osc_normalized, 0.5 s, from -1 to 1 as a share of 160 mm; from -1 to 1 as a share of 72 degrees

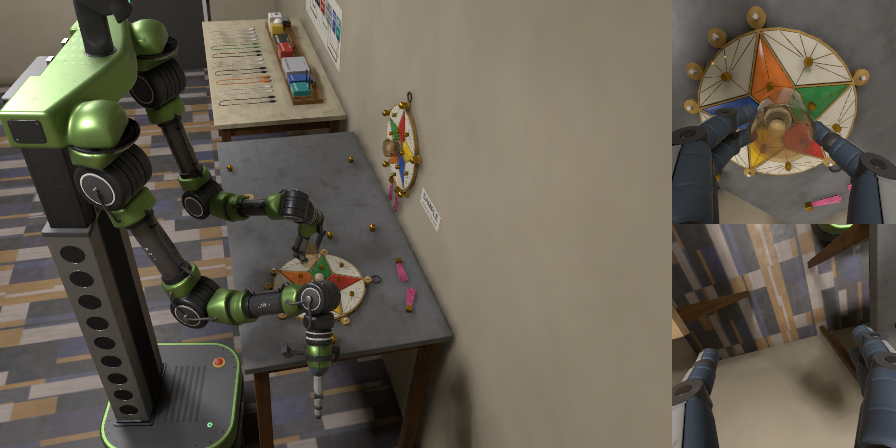R 521 -451 972, 0 0 -100, 0 100 0, 126, tips 0 -75 146, 12 74 147, -12 74 147. L 506 55 929, -1 1 -100, 65 76 0, 48, tips 0 32 145, 12 -34 146, -12 -32 146. Base. Camera 487 -1216 2110, 6 76 -64, 100 -4 4

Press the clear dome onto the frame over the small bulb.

[0.000, 0.000, 0.000, 0.000, 0.000, 0.000, -1.00, 0.000, 0.000, 0.000, 0.000, 0.000, 0.000, 0.000, 0.000, 0.000, 0.137, -0.153, -0.074, 0.000, 0.000, 0.000, 0.47, 0.000, 0.000, 0.000, 0.000, 0.000, 0.000, 0.000, 0.000, 0.000, 0.000, 0.000, 0.000]
